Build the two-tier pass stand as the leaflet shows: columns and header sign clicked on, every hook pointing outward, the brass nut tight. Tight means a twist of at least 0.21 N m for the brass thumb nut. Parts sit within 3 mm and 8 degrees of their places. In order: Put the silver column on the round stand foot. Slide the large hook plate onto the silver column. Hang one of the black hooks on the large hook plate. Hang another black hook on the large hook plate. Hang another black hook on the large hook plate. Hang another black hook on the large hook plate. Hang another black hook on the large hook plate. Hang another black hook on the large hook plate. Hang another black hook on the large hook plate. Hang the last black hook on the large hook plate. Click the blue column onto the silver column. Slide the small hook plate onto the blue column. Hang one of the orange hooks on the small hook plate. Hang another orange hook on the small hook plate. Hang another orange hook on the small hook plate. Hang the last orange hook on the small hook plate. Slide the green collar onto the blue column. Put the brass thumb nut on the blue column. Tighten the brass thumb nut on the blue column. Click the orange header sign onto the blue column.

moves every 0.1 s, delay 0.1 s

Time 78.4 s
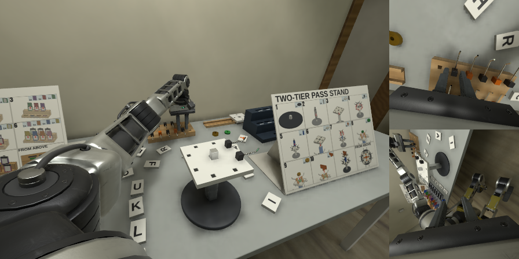C530 R564538252441571539559571461036e604514160 L483590411500600500405500469026e461545343 E548529

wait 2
L500500500
hold
L500500500500500500474
hold
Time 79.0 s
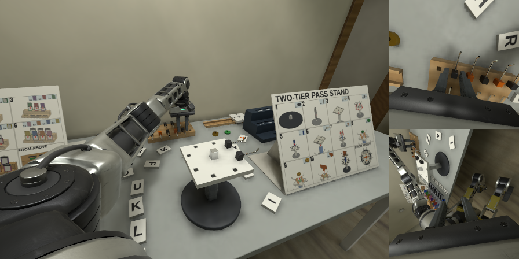C530 R564538252441571539559571461036e604514160 L483591411500600500405500469026e461546343 E548529

hold
hold
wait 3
L500495500
L500487500
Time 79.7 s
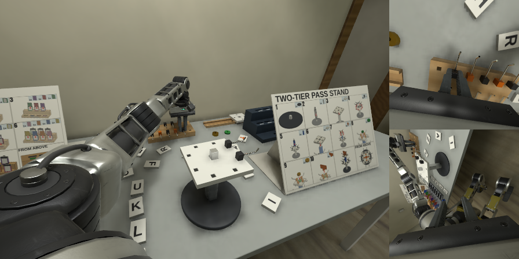C530 R564538252441571539559571461036e604514160 L483591411500600500405500469013e461546343 E548529

L501477497502500498500
L501471492504500495500
L501472486507500491500
L502476481509500488500
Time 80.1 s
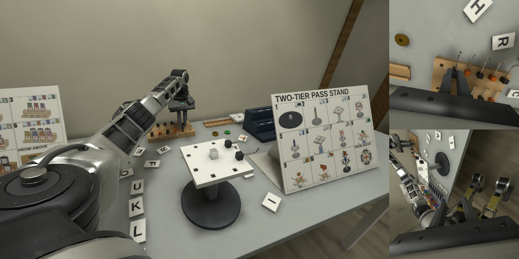C530 R564538252441571539559571461036e603514160 L483583410503600503405504469013e456546343 E548529

L502477478510500487500
L503474475511500485500e444497481
L505472471512500483500e435476474
L507471468512500483500e435452467
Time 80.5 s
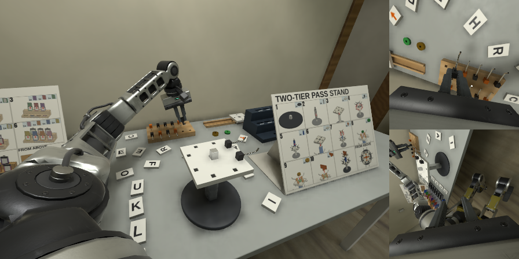C530 R564538252441571539559571461036e603514160 L484572401521596519408526471013e434548337 E548529

L509471465510501485500e447434462
L511471464508501486500e462434461
L513472461506500489500e475450465
L514471457504499491500
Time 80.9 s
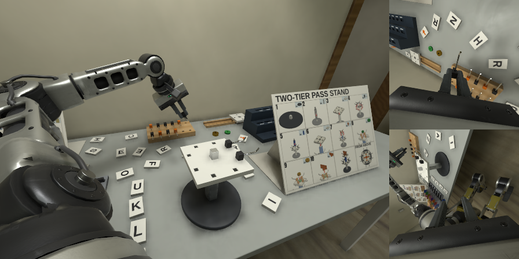C530 R563538252441571539559571461036e604514161 L488560386540585534416549478013e411524321 E548529

L516474453501499496500
L518478452498500501500
L520483452495500506500e508494507
L520487453492500508500e517489514
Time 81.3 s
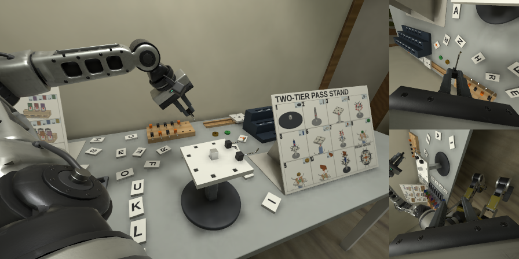C530 R563538252441571539559571461036e604514160 L494549366545581537419555478013e406515313 E548529

L521491453490499510500e523469508
L522494451489499512500e530450499
L524497449489500513500e538444494
L525499448488500514500
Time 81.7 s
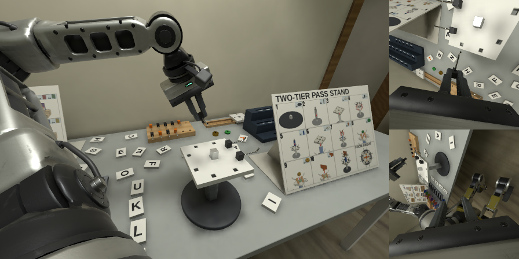C530 R563538252441571539559571461036e604514160 L503545346531591526412538471013e416501315 E548529

L526501448487500514500e549460498
L527504448487500513500e550477508
L524507453488500512500e546490515
L518511464491500509500e539500517
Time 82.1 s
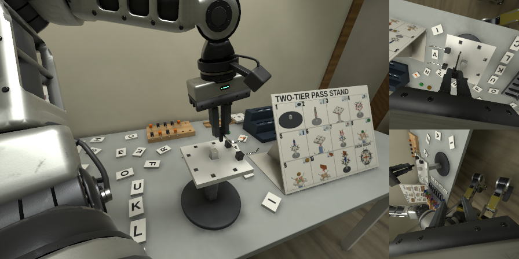C530 R563538252441571539559571461036e603514161 L514545323510599510407513466013e436484315 E548529

L513513476494500506500e527506515
L507513488496500503500e515508512
L503509496e505506508
hold
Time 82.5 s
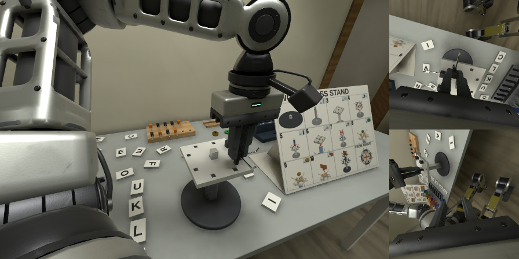C530 R564538252441571539559571461036e603514160 L520551312499600500406500466013e449484321 E548529

hold
hold
hold
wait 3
L499501501498500499500
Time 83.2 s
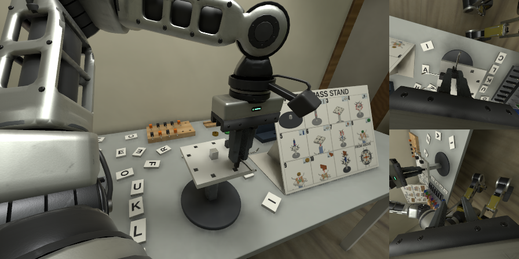C530 R564538252441571539559571461036e604514160 L520552312500600500406500466013e449485322 E548529

L499502501496500498500
L499505500496500499500
L500506500
L500507500
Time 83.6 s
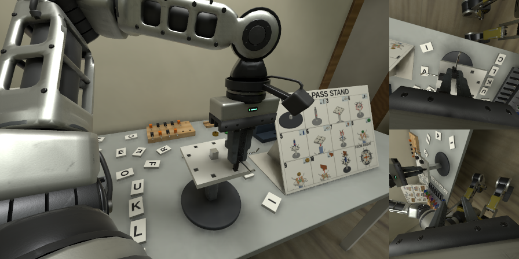C530 R564538252441571539559571461036e604514160 L519553312501600495406500466013e448487323 E548529

L500507500
hold
hold
hold
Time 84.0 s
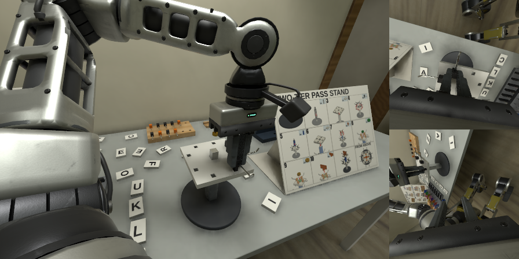C530 R564538252441571539559571461036e604514160 L520555312501600495406500466013e448488324 E548529

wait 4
L499505500
L499509499
L500509500
L500505500
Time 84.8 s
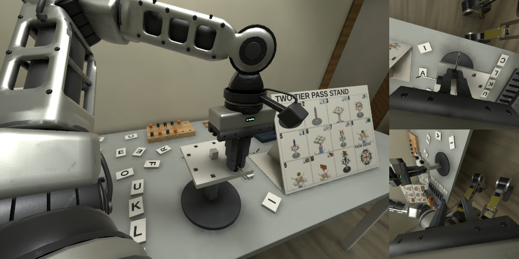C530 R564538252441571539559571461036e604514160 L519557312502600495406500466013e448488324 E548529

L500504500
hold
hold
L500500500
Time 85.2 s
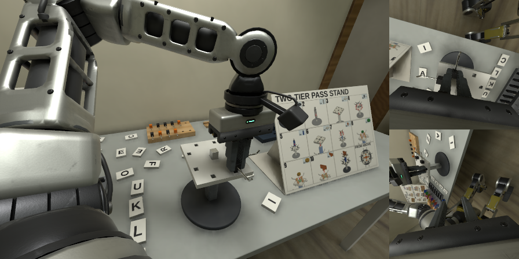C530 R564538252441571539559571461036e604514161 L519558312501600496406500466013e449488324 E548529

L500496500
L500490500
L500486500
L500487500
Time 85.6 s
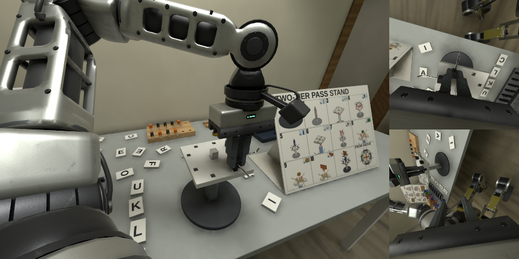C530 R564538252441571539559571461036e604514160 L519555312501600495406500466013e448488324 E548529

L500491500
hold
hold
L500500500
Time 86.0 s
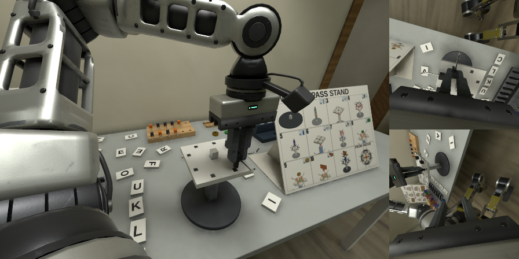C530 R564538252441571539559571461036e604514160 L519552312501600495406500466013e448487323 E548529

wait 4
L500501500499501499500
L499502499497502499500
L499504499
L500505500
L500506500
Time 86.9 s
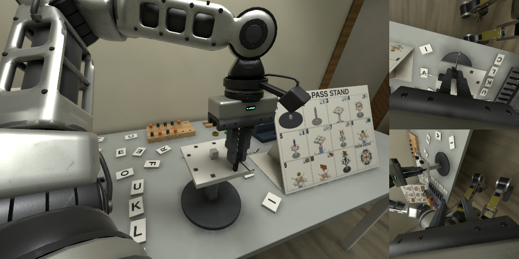C530 R564538252441571539559571461036e604514160 L519553311502600493405500468013e447489324 E548529

L500507500
hold
L500502500
hold
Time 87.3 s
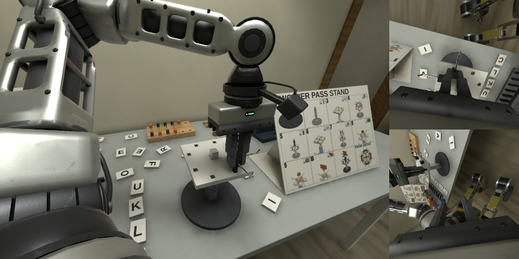C530 R564538252441571539559571461036e604514160 L519555312502600493405500468013e447489325 E548529

hold
L500506500
L500510500
L500509500
L500507499
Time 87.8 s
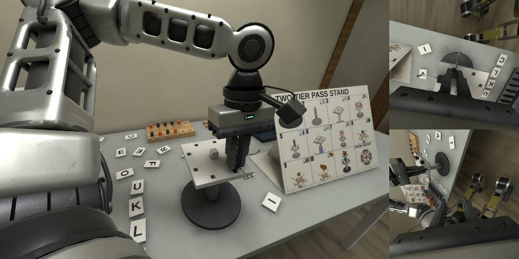C530 R564538252441571539559571461036e604514160 L519557312502600493405500468013e448489325 E548529

L500506499499500500500
hold
hold
L499502499
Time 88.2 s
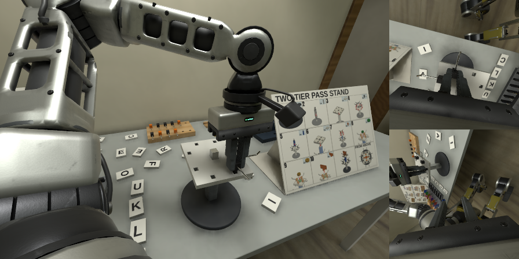C530 R564538252441571539559571461036e604514160 L519557312502600494405500468013e448489325 E548529

L499498499
L500492499
L500487499
L500487500
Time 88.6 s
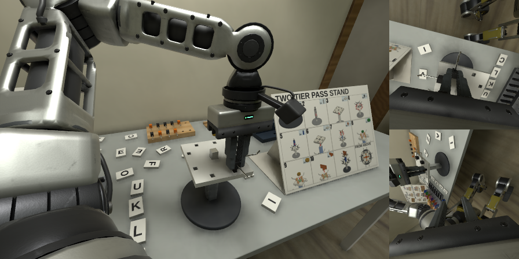C530 R564538252441571539559571461036e604514160 L519556312502600493405500468013e447489325 E548529

L500490500
hold
hold
hold
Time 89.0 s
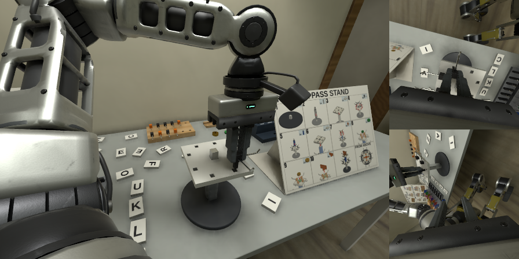C530 R564538252441571539559571461036e604514160 L519552312502600492405500468013e447489324 E548529

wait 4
L500501499499502499500
L500501499498503499500
L500503499
L500504500
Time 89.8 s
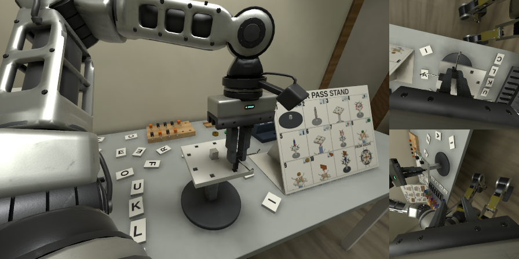C530 R564538252441571539559571461036e604514160 L519552311503600491405500470013e446489324 E548529

L500506500
L500507500
hold
hold
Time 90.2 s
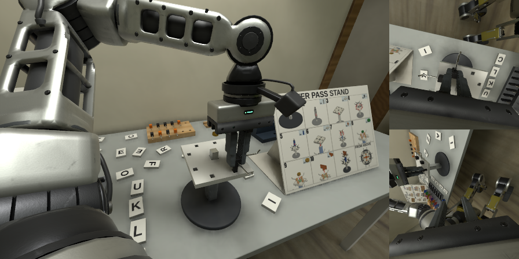C530 R564538252441571539559571461036e604514160 L519555311503600491405500470013e447490325 E548529

hold
L500506500
L500510500
L500510499
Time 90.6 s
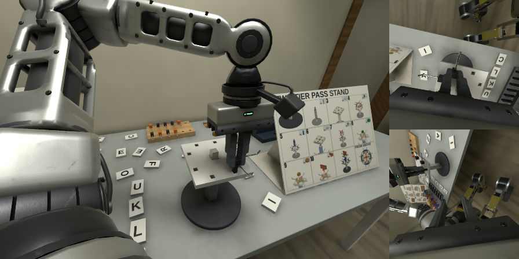C530 R564538252441571539559571461036e604514160 L519556312503600491405500470013e447490325 E548529

L500507499
hold
hold
L500502499
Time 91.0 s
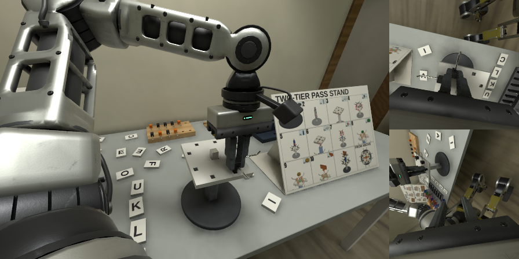C530 R564538252441571539559571461036e604514160 L519557312503600492405500470013e447490326 E548529

L500498498
L500492498
L500487499
L500487499
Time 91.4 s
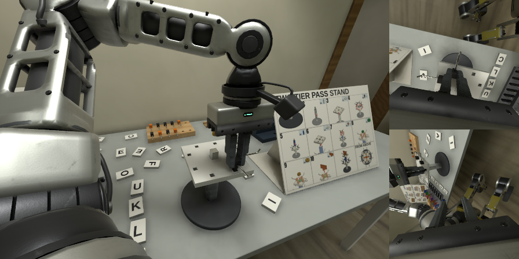C530 R564538252441571539559571461036e604514160 L519555311503600491405500470013e447490325 E548529

L501490499
hold
L500499500
hold
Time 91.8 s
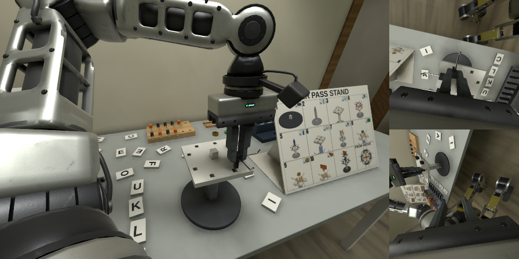C530 R564538252441571539559571461036e603514160 L519551311503600491405500470013e446489324 E548529

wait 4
L500501501502501500500
L500502501503502501500
L500503500
L500505500
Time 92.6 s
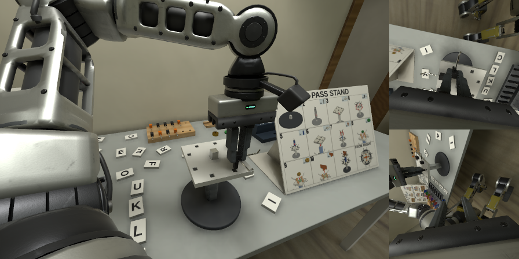C530 R564538252441571539559571461036e604514160 L519552311502600493404500472013e447489324 E548529

L499507500
L499507500
L500504500
hold
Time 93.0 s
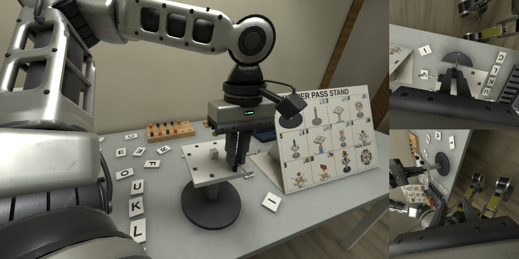C530 R564538252441571539559571461036e604514160 L519555311502600493404500472013e447489325 E548529

hold
L500505500
L500510500
L500509500
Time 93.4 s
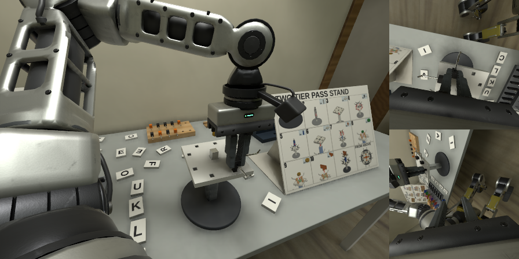C530 R564538252441571539559571461036e604514160 L519556311502600493404500472013e447489325 E548529

L500505500
hold
L500504500500500500500
hold
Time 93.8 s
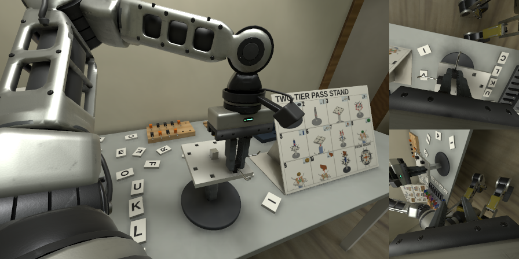C530 R564538252441571539559571461036e604514160 L519557312502600494404500472013e448490325 E548529

hold
L499500500
L499496500
L500490500
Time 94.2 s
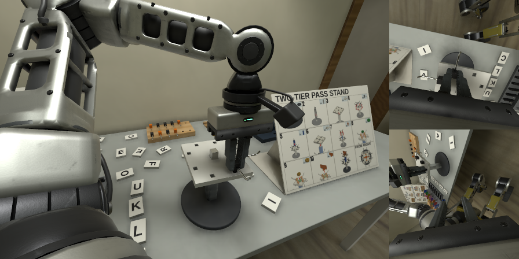C530 R563538252441571539559571461036e603514160 L519557312502600494404500472013e448490325 E548529

L500486500
L500487500
L500492500
L500496500
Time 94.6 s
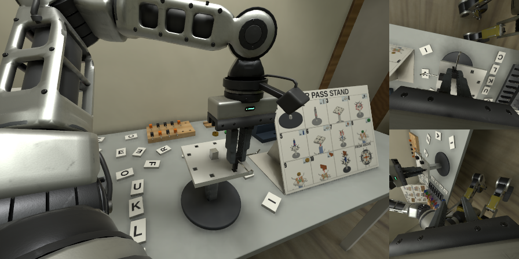C530 R564538252441571539559571461036e604514160 L519552312502600494404500472013e447489324 E548529

hold
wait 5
L500500499
L501501499
L501504499
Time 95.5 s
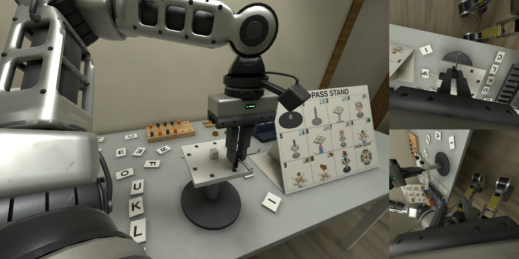C530 R564538252441571539559571461036e604514160 L519552311502600494404500472013e447488324 E548529

L500506500
L500507500
L500507500
hold
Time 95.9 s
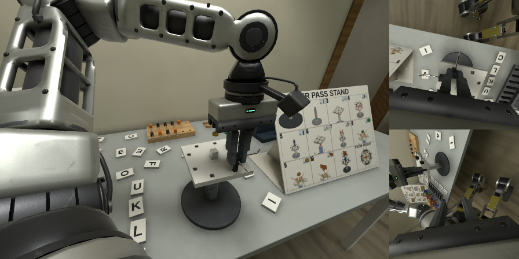C530 R564538252441571539559571461036e604514160 L519554311502600494404500472013e447489324 E548529

hold
hold
L500506500
L500510500
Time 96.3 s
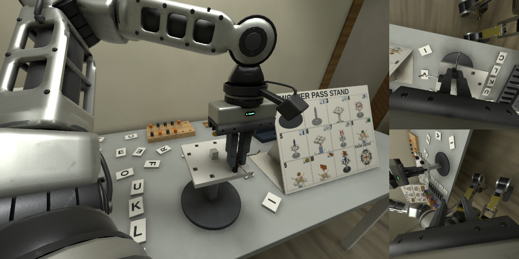C530 R564538252441571539559571461036e604514160 L519555311502600494404500472013e447489325 E548529

L500510499500499501500
L500506499
L500505499
hold
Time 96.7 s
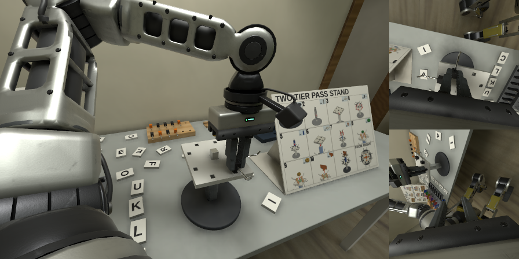C530 R564538252441571539559571461036e604514160 L519557312501600495404500471013e448489325 E548529

hold
L500501499
L500497499
L500491498
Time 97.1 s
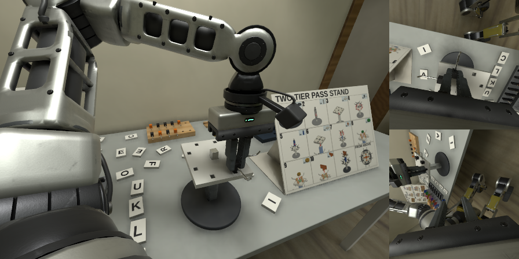C530 R564538252441571539559571461036e604514160 L519557312501600495404500471013e448489325 E548529

L500486499
L501487499
L501490499
hold
